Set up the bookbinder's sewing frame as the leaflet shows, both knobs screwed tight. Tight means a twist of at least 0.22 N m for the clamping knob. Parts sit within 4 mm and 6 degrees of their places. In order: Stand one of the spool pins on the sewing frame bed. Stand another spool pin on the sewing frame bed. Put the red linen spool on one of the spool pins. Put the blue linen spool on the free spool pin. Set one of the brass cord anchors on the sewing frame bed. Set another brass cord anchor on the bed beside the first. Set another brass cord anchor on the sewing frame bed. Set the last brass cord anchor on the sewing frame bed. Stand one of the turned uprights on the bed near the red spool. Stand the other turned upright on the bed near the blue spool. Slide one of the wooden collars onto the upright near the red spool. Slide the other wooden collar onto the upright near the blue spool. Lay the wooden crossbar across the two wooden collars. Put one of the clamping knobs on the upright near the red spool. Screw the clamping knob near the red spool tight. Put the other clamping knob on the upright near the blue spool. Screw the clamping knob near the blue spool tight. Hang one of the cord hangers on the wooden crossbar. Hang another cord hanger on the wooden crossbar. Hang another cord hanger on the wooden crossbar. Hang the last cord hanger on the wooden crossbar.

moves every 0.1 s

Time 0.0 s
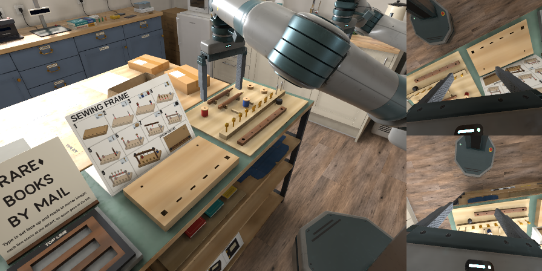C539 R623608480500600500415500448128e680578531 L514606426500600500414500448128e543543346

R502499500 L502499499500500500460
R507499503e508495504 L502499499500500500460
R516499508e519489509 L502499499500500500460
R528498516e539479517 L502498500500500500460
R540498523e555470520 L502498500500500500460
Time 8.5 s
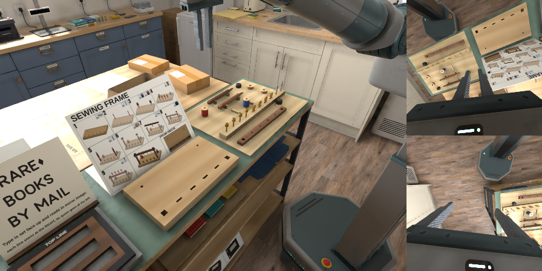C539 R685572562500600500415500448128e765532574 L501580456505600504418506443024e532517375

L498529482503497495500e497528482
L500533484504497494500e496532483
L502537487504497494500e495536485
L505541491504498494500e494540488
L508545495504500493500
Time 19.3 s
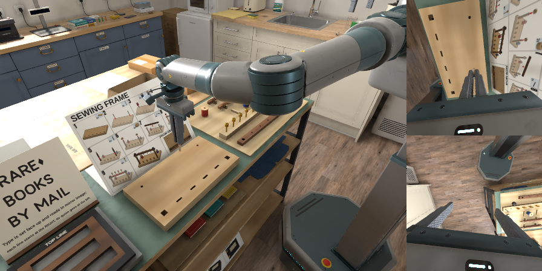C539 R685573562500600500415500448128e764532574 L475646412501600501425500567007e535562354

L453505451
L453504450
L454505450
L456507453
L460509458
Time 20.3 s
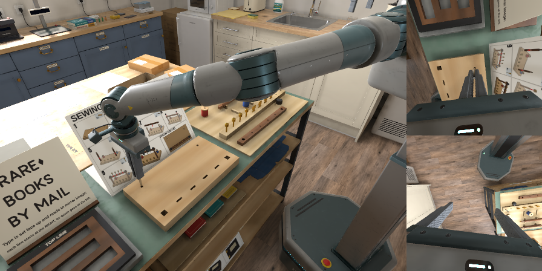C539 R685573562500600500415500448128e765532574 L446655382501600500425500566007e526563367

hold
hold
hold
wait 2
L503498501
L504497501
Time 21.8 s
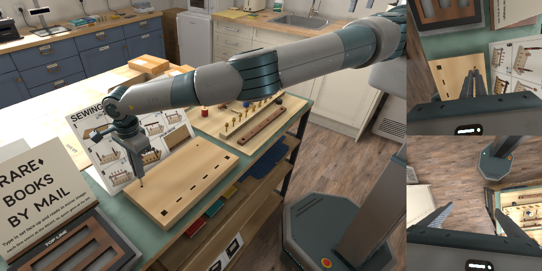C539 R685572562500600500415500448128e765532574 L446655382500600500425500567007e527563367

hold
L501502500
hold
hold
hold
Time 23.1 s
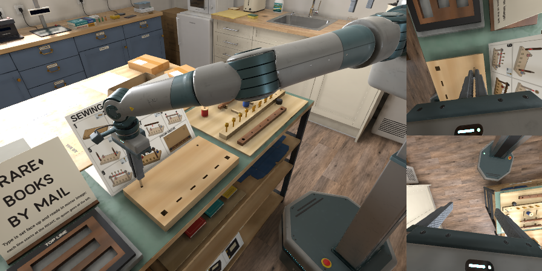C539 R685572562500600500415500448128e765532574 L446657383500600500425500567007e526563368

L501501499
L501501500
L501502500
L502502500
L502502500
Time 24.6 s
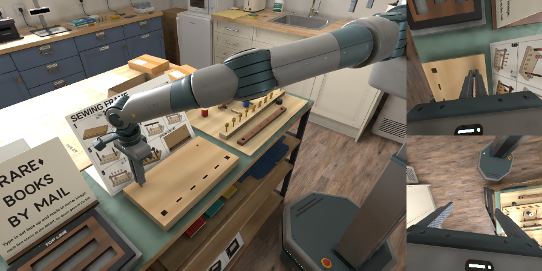C539 R685572562500600500415500448128e765532574 L446662383500600500425500567007e525565371

hold
hold
hold
L501499500
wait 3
L501499500500500500518
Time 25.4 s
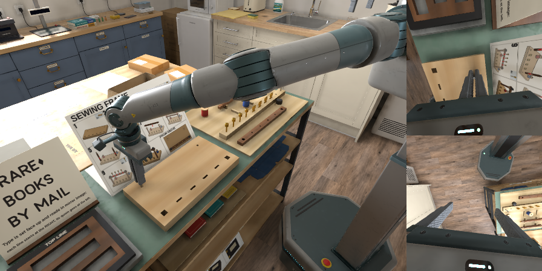C539 R685573562500600500415500448128e764532574 L446662383500600499425500567007e525565371

hold
hold
hold
L502498499
hold
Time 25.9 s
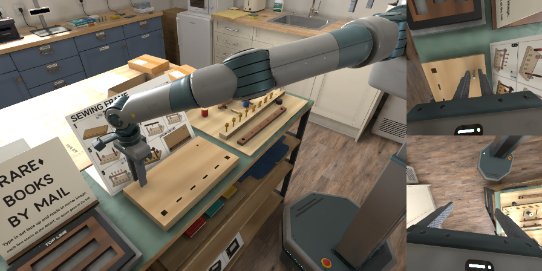C539 R685572562500600500415500448128e765532574 L446663383500600499425501567025e525565371

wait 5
L502498499
hold
hold
hold
L501488499
L502476500
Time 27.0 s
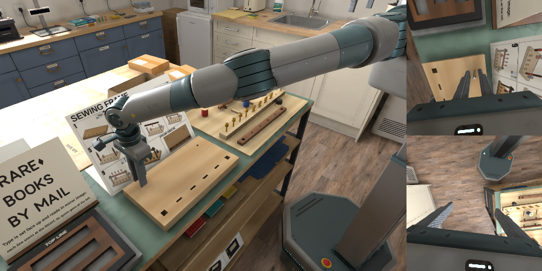C539 R685572562500600500415500448128e765532574 L446662382500600499425501567025e525564371

L505463503
L511457509
L522464521
L534475534
L543487544
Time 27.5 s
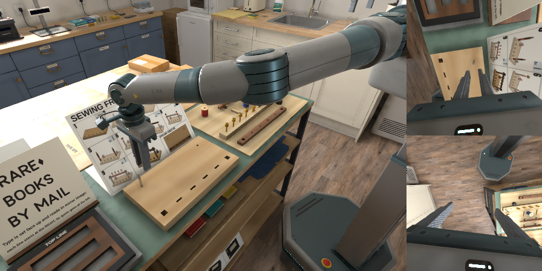C539 R685572562500600500415500448128e765532574 L452648388499600499425500567025e530561360

L547494549
L549498550
L549500550
L550501550501500499500e503501497
L550501550e500502501
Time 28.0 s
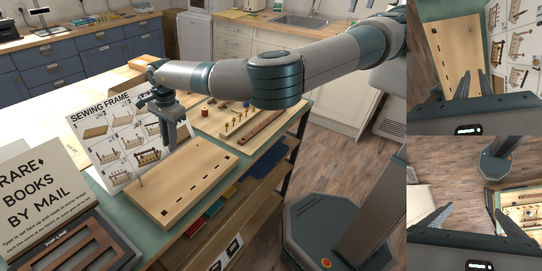C539 R685573562500600500415500448128e764532574 L472647410499600499425500567025e534560354

L550501549e497502505
L550500549e495501508
L550501549501500499500e492501512
L550501549
L550501549
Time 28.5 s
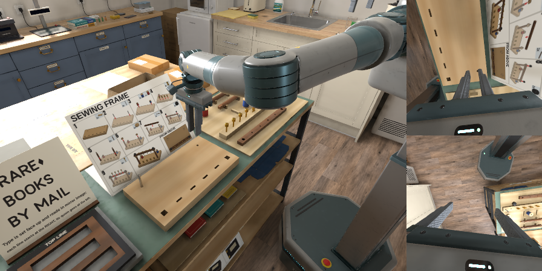C539 R685572562500600500415500448128e764532574 L493647431499600499425500566025e532561357

L549501549
L549501549
L548501548
L548500548
L547500548e480502541
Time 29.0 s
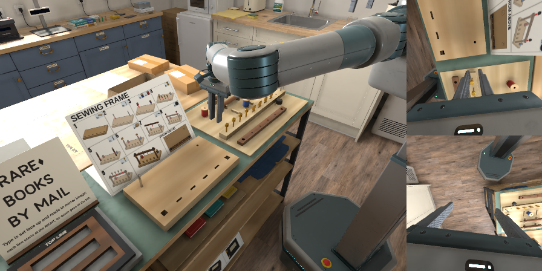C539 R685573562500600500415500448128e764532574 L511648450499600500425500566025e525562370

L548500548e480501546
L548500548e481502551
L549501548e482503554
L549500548e484503559
L549501548e486503562
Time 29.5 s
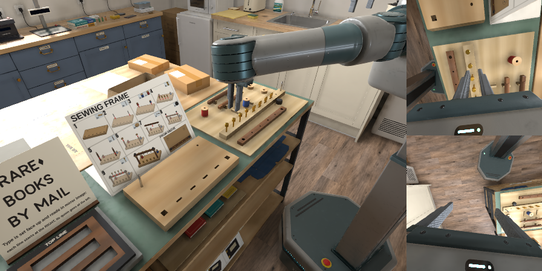C539 R685573562500600500415500448128e764532574 L534649473499600500425500566025e518563391

L548501549e489504566
L548501549e493505570
L548501550e496504571
L549501549
L549502548
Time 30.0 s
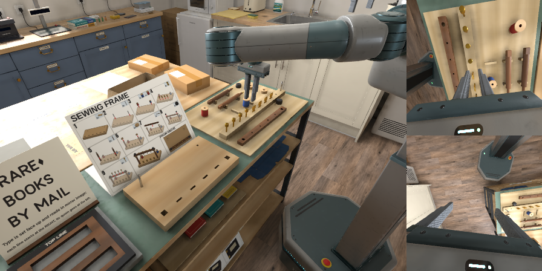C539 R685573562500600500415500448128e764532574 L554650494499600499425500566025e515565421

L548501548
L547501548
L547500548e517505569
L548500549e521505568
L548500549e525503567
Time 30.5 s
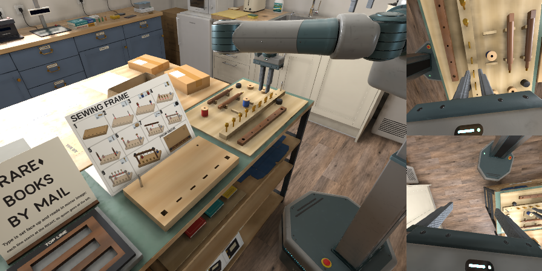C539 R685572562500600500415500448128e764532574 L575650515500600499425500566025e521567452

L548500549
L547500549
L547499548
L545500545
L541500540
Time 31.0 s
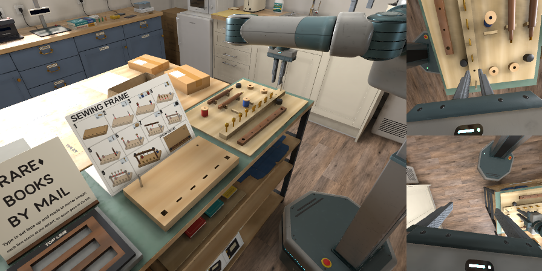C539 R685573562500600500415500448128e764532574 L593651535500600499425500566025e535569479

L533500532
L524500523e521500525
L514500512
L506499504
hold
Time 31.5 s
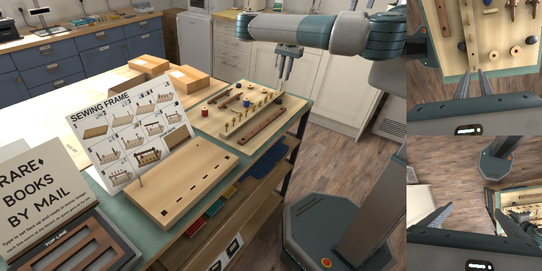C539 R685573562500600500415500448128e764532574 L605651547500600499425500566025e544570489

hold
hold
hold
hold
hold
L498500498
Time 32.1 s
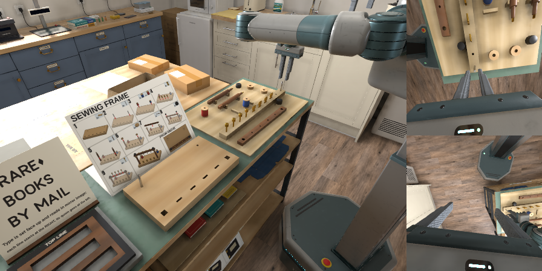C539 R685573562500600500415500448128e765532574 L605651547500600500425500567025e544570489

L497500497
hold
hold
L500499499
hold
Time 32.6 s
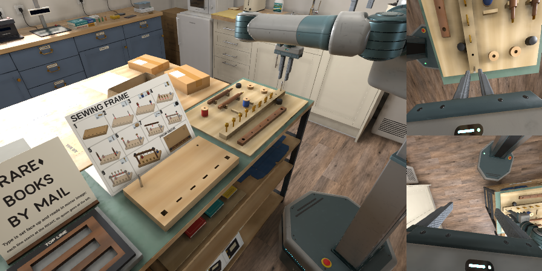C539 R685573562500600500415500448128e765532574 L605651546500600500425500566025e544570489

hold
hold
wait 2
L500507499
L500514499
L500522499501500499500
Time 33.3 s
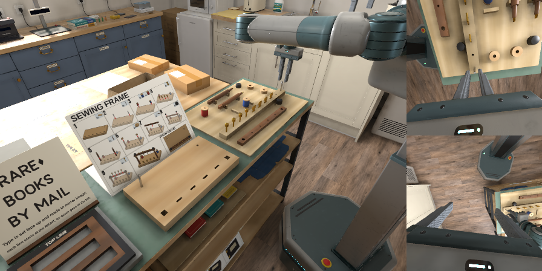C539 R685573562500600500415500448128e765532574 L605654546500600500425500566025e544571489

L500523499
L500522498
L500519498
L500512499
hold
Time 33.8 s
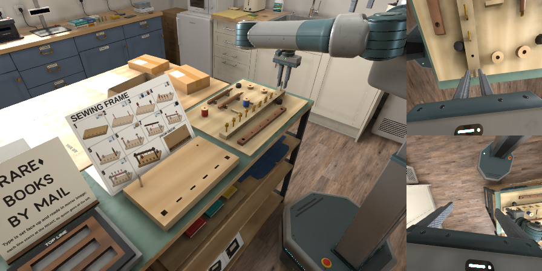C539 R685573562500600500415500448128e765532574 L605662546501600500425500566025e544577488

hold
L500499499500500500476
hold
hold
hold
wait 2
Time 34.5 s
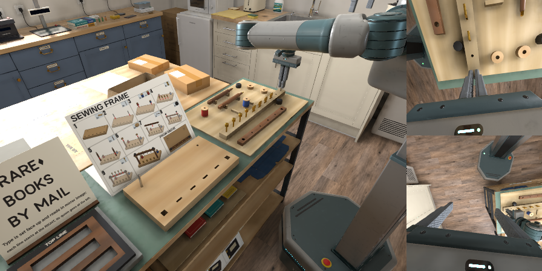C539 R685573562500600500415500448128e765532574 L605663547500600500425500566007e545577489

hold
L500487498
L499475497
L494463492
L487459485
L473465473e475477473
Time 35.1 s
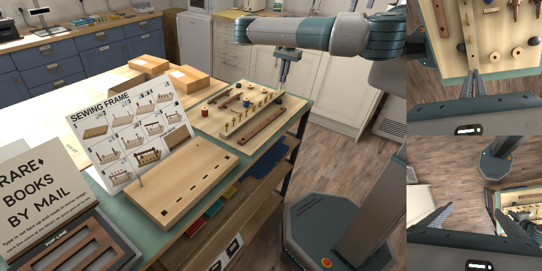C539 R686573563500600500415500448128e765532574 L603653545500600501425500566007e542572486

L462475462e468480461
L453487454
L451493450
L450495449
L451495448
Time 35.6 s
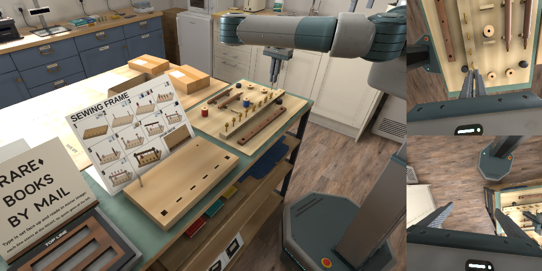C539 R685573562500600500415500448128e765533574 L584646527501600501425500567007e526566465

L452495448e474494435
L452496448e477493432
L452496449e482492433
L452496449
L452495450
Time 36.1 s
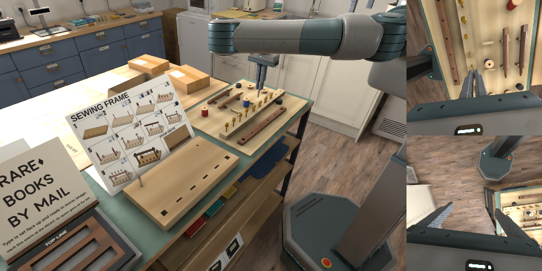C539 R685573562500600500415500448128e765533574 L563644505501600501425500567007e516563434

L453495450
L453495451
L453496452
L452496452
L452497451e508494438
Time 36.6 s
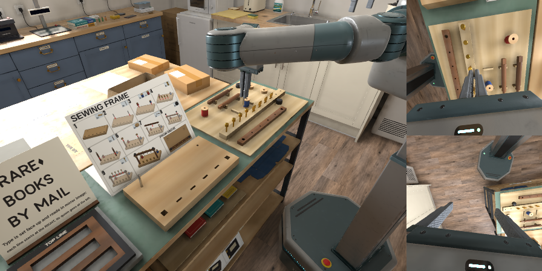C539 R685573562500600500415500448128e765533574 L542643485501600501425500567007e515562404

L452497450
L452497450
L452498449
L452500449
L453504450
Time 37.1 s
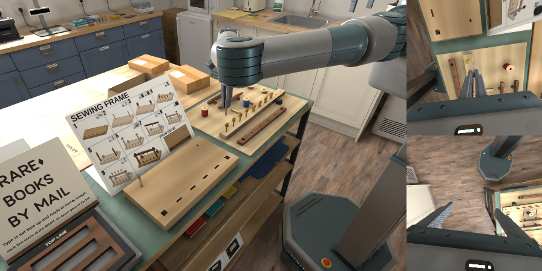C539 R685573562500600500415500448128e764532574 L521642463501600501425501567007e522561378

L453506451
L453510451
L453513452
L456517455
L462520459
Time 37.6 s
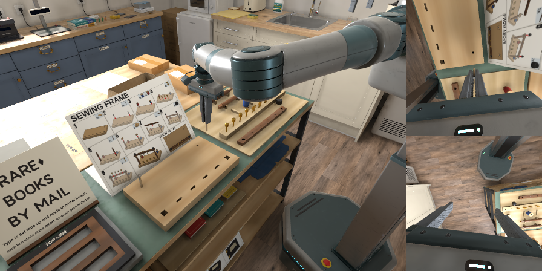C539 R685572562500600500415500448128e764532574 L500647443502600501425501567007e528561364

L473521470
L485520482
L494513492
hold
hold
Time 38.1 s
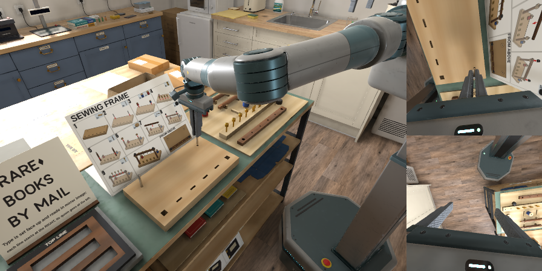C539 R685573562500600500415500448128e764533574 L492655435501600500425500567007e529561362

hold
hold
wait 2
L502498501
L503498502
hold
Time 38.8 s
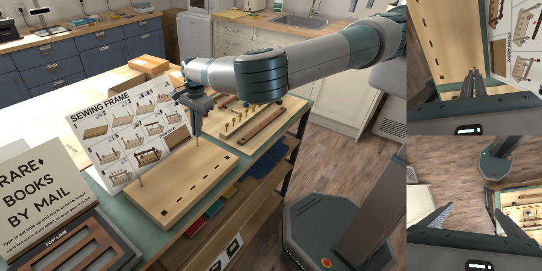C539 R685572562500600500415500448128e764532574 L492655435501600500425500566007e529561362

hold
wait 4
L501501499
L500504499
hold
hold
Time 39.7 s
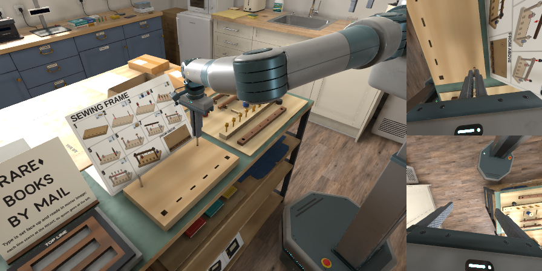C539 R685572562500600500415500448128e764532574 L492656435501600500425500567007e529562363

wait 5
L502499500
L502500500
L502501500
L501502500
L501502500
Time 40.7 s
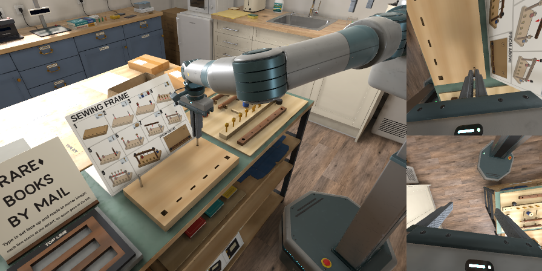C539 R685572562500600500415500448128e764532574 L492657435501600500425500566007e529562363

L501502500
hold
L502502499
L501502499
L501504500
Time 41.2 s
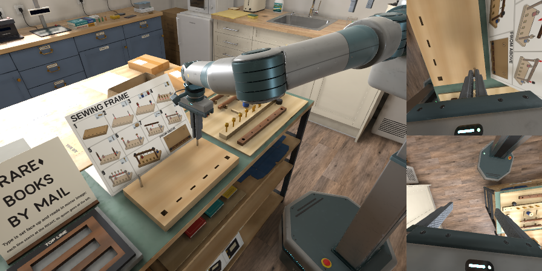C539 R685572562500600500415500448128e764532574 L492658435501600500425500566007e529562363

L501504500
L501504500
L501504500
L501504500
L502504500
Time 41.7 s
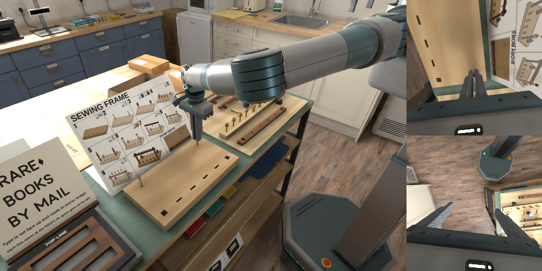C539 R685572562500600500415500448128e764532574 L492661435501600500425500566007e528562364

L502504500
L501503500
hold
L501500499
hold
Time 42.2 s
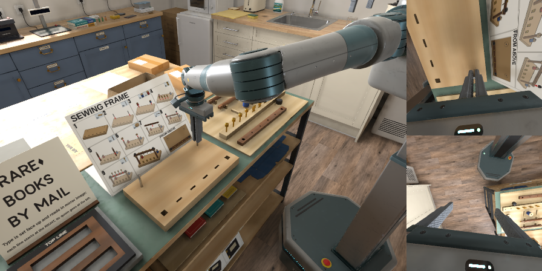C539 R685572562500600500415500448128e764532574 L492662435501600500425500567007e528562365

hold
L501500499500500501518
hold
hold
L501498500
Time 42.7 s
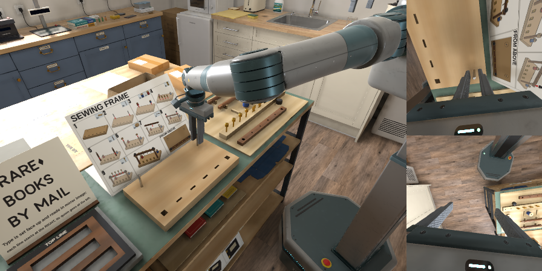C539 R685573562500600500415500448128e764532574 L492663435500600500425500566025e528562364

hold
hold
hold
L502487500
L502475501
L502461505
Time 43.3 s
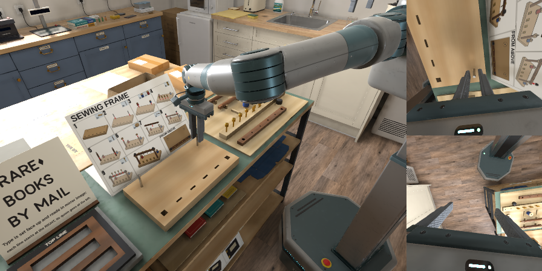C539 R685573562500600500415500448128e764532574 L492659435500600501425500567025e529562363

L503455513500500500505
L505461531
L507472550500500499506
Re498501501 L508486564e475500551
L509495569499500500505
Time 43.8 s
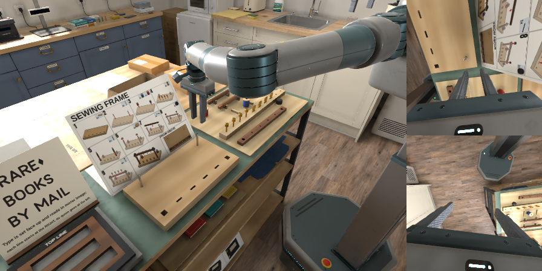C539 R685572562500600500415500448128e764533574 L494645450501600501425500567036e524562372

L509503569
L510509567500500501504
L510516566
L509522565501500500504
L508526561
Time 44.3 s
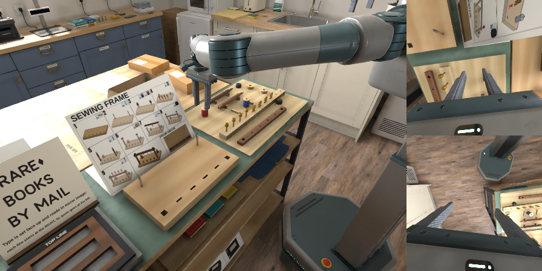C539 R685572562500600500415500448128e764533575 L498650479500600500425500567049e516563398

L507526555
L506523543
L505517530e499507535
L503510516
L502503506500500501506
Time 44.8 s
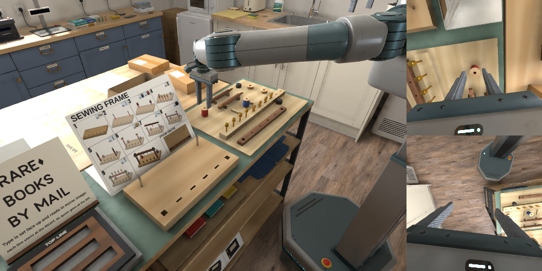C539 R685573562500600500415500448128e764532575 L500660497501600500425501566049e515567417

L501500501
L501499500500500500497
hold
hold
hold
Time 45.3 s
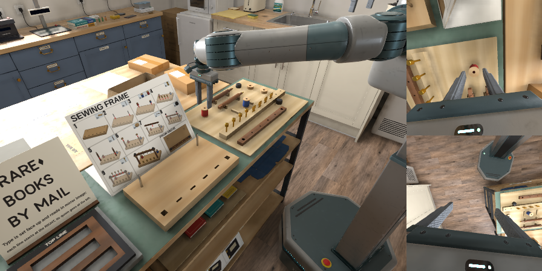C539 R685573562500600500415500448128e764533575 L500660498501600500425501566052e515567418

hold
hold
hold
L500499498
hold
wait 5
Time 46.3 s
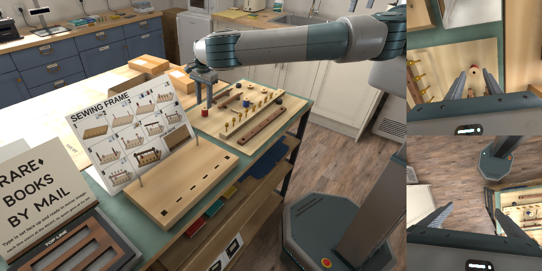C539 R685573562500600500415500448128e764533575 L500660497501600500425501566052e515567417

L502506500500500501500
L503513500
L503521500
L502523500
L502522500
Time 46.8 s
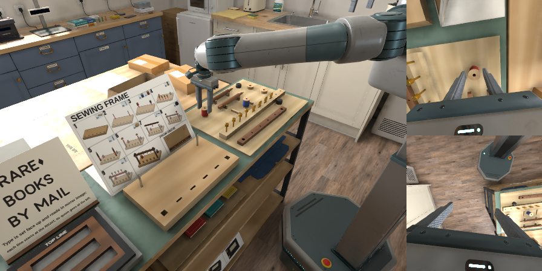C539 R685573562500600500415500448128e764533575 L500667498500600500425500566052e515570419

L502519500
L502512500
L501505499
hold
L500499499501500501460
